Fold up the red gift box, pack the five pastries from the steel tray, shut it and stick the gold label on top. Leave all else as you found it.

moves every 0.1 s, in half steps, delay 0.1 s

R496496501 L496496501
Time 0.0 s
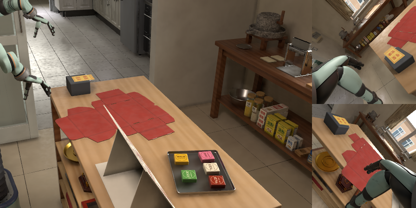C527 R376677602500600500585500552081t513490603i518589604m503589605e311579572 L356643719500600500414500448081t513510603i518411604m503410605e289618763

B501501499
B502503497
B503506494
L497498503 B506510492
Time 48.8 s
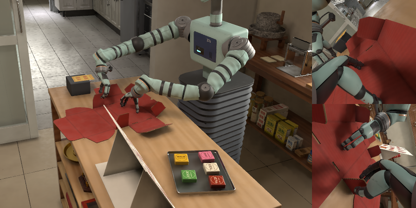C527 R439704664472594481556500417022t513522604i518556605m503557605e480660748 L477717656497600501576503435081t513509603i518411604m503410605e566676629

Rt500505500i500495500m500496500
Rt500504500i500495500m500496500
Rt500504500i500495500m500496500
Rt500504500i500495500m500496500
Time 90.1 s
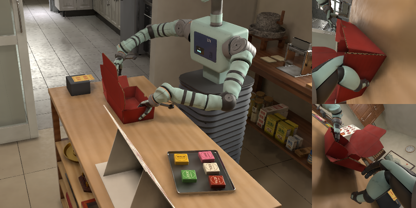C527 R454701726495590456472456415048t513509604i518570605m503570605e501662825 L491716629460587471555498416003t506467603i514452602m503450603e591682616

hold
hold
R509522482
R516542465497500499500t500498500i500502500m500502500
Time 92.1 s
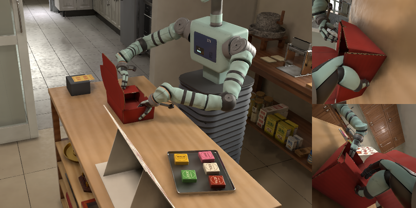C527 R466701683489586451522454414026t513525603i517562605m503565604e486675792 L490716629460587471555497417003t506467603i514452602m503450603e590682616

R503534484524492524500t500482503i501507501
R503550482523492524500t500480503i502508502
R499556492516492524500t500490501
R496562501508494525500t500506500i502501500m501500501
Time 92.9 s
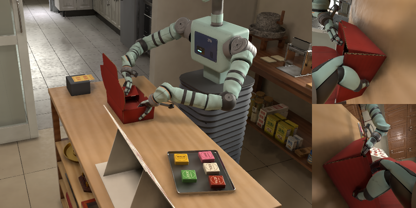C527 R467707680464582456539471413055t512516604i513585603m499581604e486676789 L491716629460587471555497417003t506467603i514452602m503450603e590682616

R488540502513502500500
R487540500515502501500
R487540500525502505500
R488542502534502508500
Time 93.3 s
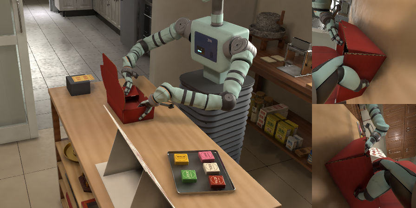C527 R466708681463581454539469413055t511517604i513586602m499583604e487677790 L491716629460587471555497417003t506467603i514452602m503450603e590682616

R487544500530502507500
hold
R486546502t501504500
hold
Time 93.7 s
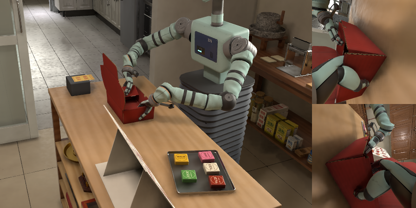C527 R466707681460583460540476411055t512518604i512587602m498583603e486675789 L491716629460587471555497417003t506467603i514452602m503450603e590682616

hold
R488540502
R490536501517502501500
R491532499515502501500
R492528501513502502500
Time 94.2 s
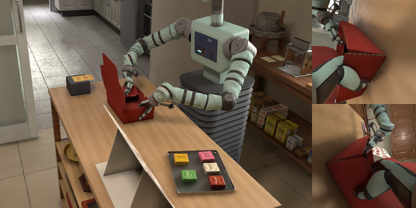C527 R466707681461583460540476411055t512518604i512587602m498583604e486675789 L491716629460587471555497417003t506467603i514452602m503450603e590682616

R494524500
R496520499511502501500
R496516499
R498512501508500499500
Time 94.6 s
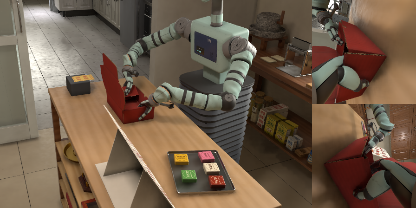C527 R467707680460583460540476411054t513516604i513585603m499581605e486676789 L491716629460587471555497417003t506467603i514452602m503450603e590682616

R498506501503500495500
R499498503495500491500
R497492503489500485500
R497486503482500478500
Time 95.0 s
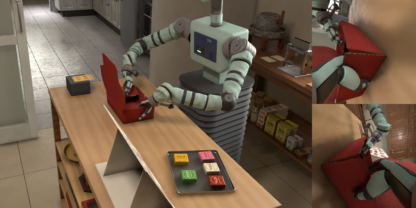C527 R467706680464583457539471412051t513514605i515580604m502576605e486675790 L491716629460587471555497417003t506467603i514452602m503450603e590682616

R496482501480500477500t501509499m501496500
R496480501480500477500t501506499i500496500m500499500
R496480501477500476500t501501500i500501500m500501500
R496482499478500478500t500499500i500504500m500502500
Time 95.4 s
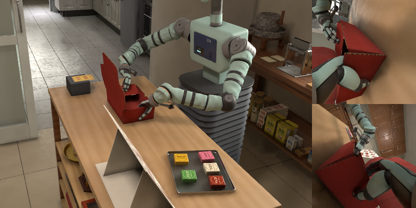C527 R466702681478580445533452418043t513515605i517572605m503569605e487676792 L491716629460587472554498416003t507467603i514452602m503450603e591682616

R497488499487500487500m500502500
R499496498494500496500
hold
hold
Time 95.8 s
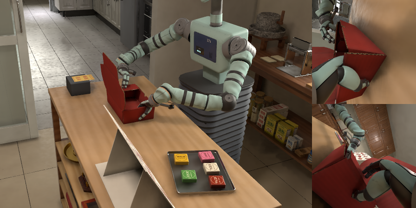C527 R466699680487576436527441424049t512512605i517576605m503571605e490681793 L491716629460587472554498416003t507467603i514452602m503450603e591682616

hold
R501508497515500506500t501500500m500497500
R501516497528500510500t501507499i500495500m500498500
R501520497532498513500t501508499
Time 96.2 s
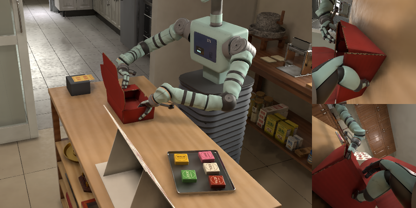C527 R466700680485578439528444422050t512511605i517576605m503571605e489678792 L491716629460587472555498416003t507467603i514452602m503450603e591682616

R501522496530498515500m500498500
R501526496528498516500t501505500i501496501m500497500
R501530496527498519500t501504500i501496500m500496500
R501532496521496518500t501504500
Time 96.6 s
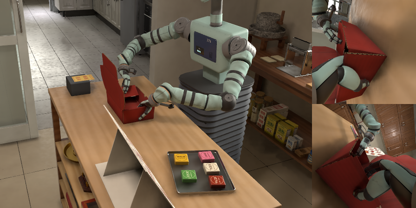C527 R466706681477587458534467412041t513517604i517572605m503569605e483670789 L491716629460587471555497417003t507467603i514452602m503450603e590682616

R501530497509496516500t500504500i500496500m501497500
R500520500497500516500t501506499i500496500m501496499
R499510503489506512500t501507499i500496500m500495500
R497504503489506506500t501509498i500495499m500495499
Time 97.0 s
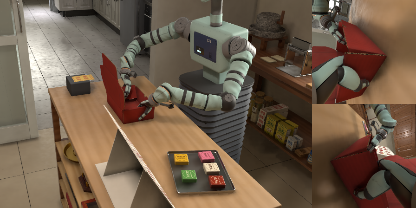C527 R465712681465586464539478411035t512519604i518568605m504566605e483671788 L491716629460587471555497417003t507467603i514452602m503450603e590682616

R496504501t501509498i500495499m500495499
R498502501497500499500t501509498i499494499m500493498
R499500498500500500500t502509499i499493500m500493499
R499502498510500505500t502510498i500493499
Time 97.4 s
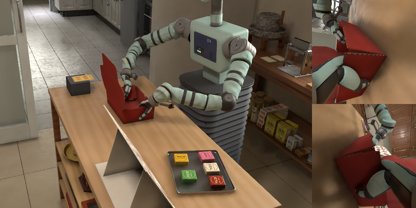C527 R465712682463584460538474411030t512523603i518566605m504564605e485673790 L491716629460587471555497417003t507467603i514452602m503450603e590682616

R498504501517500507500t502512497i500492499m500492498
R497504499515500506500t502513497i500491499m500491498
R499502498
Rt502514496i500491498m500491498
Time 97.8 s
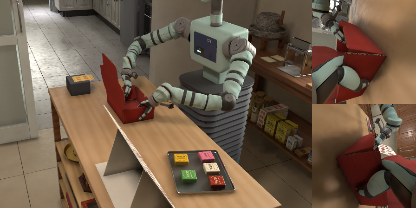C527 R465713682459585468538484409024t513526603i518563605m504561605e483672788 L491716629460587471555497417003t507467603i514452602m503450603e590682616

Rt503515495i500490498
Rt503516495i500490498m500491498
Rt503517494i499490498
Rt503519493i499489497m500491497
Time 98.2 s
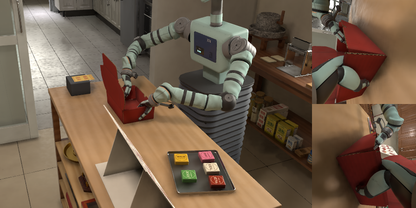C527 R465713682459586468539485409021t512527603i518560605m503559605e483672787 L491716629460587471555497417003t507467603i514452602m503450603e590682616

hold
Rt504521492i500489497m500490497
hold
Rt504522492i500488497
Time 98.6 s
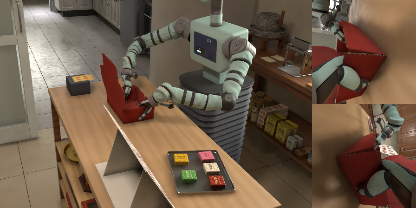C527 R465713682459586469538485409019t512527603i517559604m503558605e483672787 L491716629460587471555497417003t507467603i514452602m503450603e590682616

Rt504523490i500488496m501490496
hold
Rt505524489i499487496m501489496
hold
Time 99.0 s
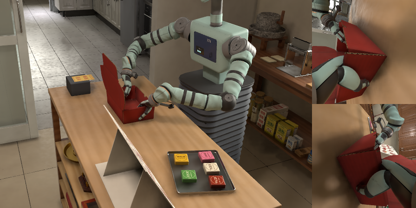C527 R464713682459586469538485409017t512528603i518557604m504557605e483672787 L491716629460587471555497417003t507467603i514452602m503450603e590682616

Rt505526488i499486496m500489496
hold
Rt505527487i500486495m500489495
Rt506528486i500486495
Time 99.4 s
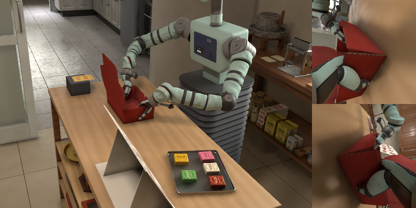C527 R464713682459586469538486409015t512529603i517556604m504556605e483672787 L491716629460587471555497417003t507467603i514452602m503450603e590682616

R501500496500500500500
R503506495510500505500t506530485i500485495m500489495
R503510495520500508500
R503510495515498506500t506530484i499485494m500489495
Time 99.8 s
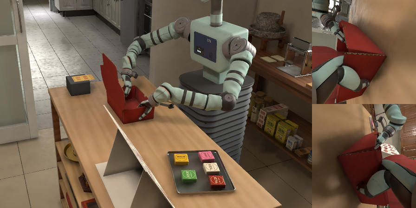C527 R464713683457586473538490408012t512530603i517555604m504555604e483671786 L491716629460587471555497417003t507467603i514452602m503450603e590682616

hold
Ri500489495
Rm500493497
hold
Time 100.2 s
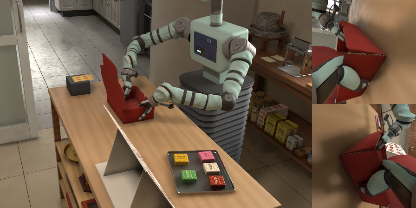C527 R464714683455587479538497408006t512533602i517551603m504552603e482670784 L491716629460587471555497417003t507467603i514452602m503450603e590682616

hold
R506516492510500505500
R507526489525500511500
R506530487532498513500t505527484i499489496m500495498
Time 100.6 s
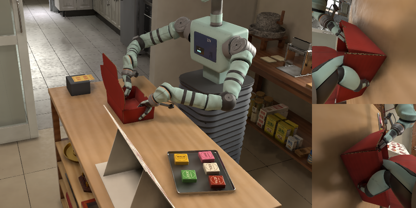C527 R464714683453587484538504407004t512533602i518549602m504550602e481670783 L491716629460587471555497417003t507467603i514452602m503450603e590682616

R506528487530498513500m500497499
R505522490518498509500
hold
hold
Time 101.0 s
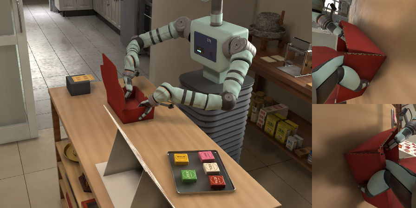C527 R464715683447585496539520410004t511533601i516550602m503550602e480667776 L491716629460587471555497416003t507467603i514452602m503450603e590682616

R502510493496504499500
R501500496484504495500t506525486i501490497
R501496496476502491500t506523488i501493498m500498500
R503494495469500489500t505520490i500496498m501500500
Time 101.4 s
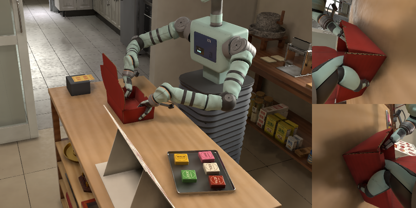C527 R464715683451587490538511408004t511532602i517549602m504549602e480668779 L491716629460587471555497417003t507467603i514452602m503450603e590682616

R503492497465498488500t503517493i499500500m500502501
R504494494462498487500t502513495i500504501m500504501
R504496494462498487500t501511496i500505502
R503496495465498488500t501518493i500501500m500501500
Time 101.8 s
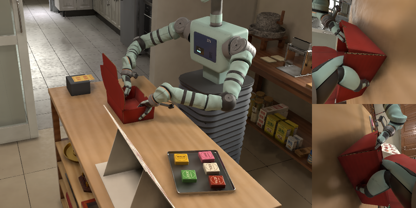C527 R465714682460586469537485408012t512527604i517551603m504553603e483671786 L491716629460587471555497417003t507467603i514452602m503450603e591682616

R503500495475498495500t503530485i500491496m500495498
Rt505536480i500486494m500492497
R503502495494498500500t505540478i500485494m500490497
Rt505540477i499490496
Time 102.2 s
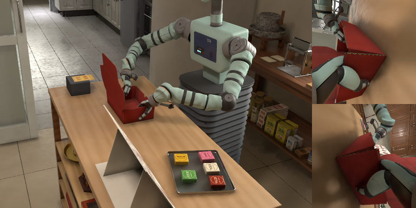C527 R464713682463584460535473410009t512526604i518546601m504549602e485673790 L491716629460587471555497417003t507467603i514452602m503450603e590682616

Rt505540477i499494498m500496499
hold
hold
R505514496501494504500
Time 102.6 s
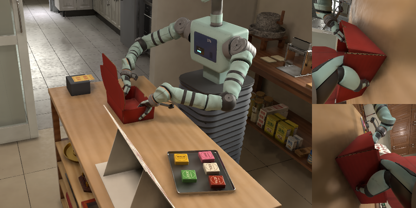C527 R464713682462584462534474410006t512528604i517545601m504548602e485674790 L491716629460587471555497417003t507467603i514452602m503450603e590682616

R505526496511492507500
R505528496516492510500t506536479i500491495m500495497
R503528497520494510500
R503528495525496513500t507533480
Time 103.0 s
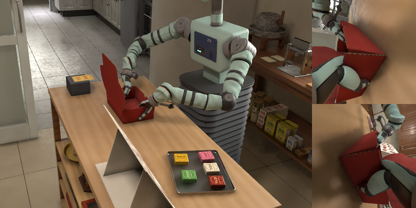C527 R464714683459587472537487408004t510532603i517547602m503549603e484672787 L491716629460587471555497417003t507467603i514452602m503450603e590682616

R503528495526496515500
R503528495526496515500t508532481
R501528496526498515500
R501526496518498511500
